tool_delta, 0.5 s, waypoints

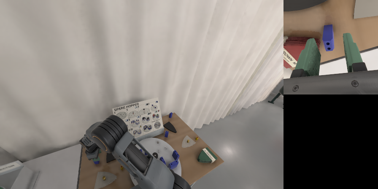R -314 725 331, 4 100 0, 16 -1 -99, 39. Base. Camera 1643, 0 54 84, 100 0 0

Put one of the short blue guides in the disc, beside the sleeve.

R468490522500499500500 B500500500
